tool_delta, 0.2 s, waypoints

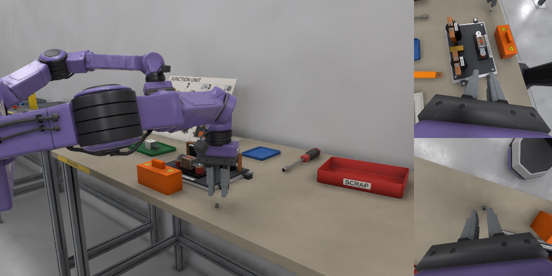R 20 335 777, -1 100 -2, -96 -1 28, 22. L -148 212 1133, 25 81 -53, -91 1 -42, 22. Base. Camera 381, -1 25 97, 100 2 0

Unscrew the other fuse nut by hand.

R494488470495514545500 L518499542476476543500 B500500500
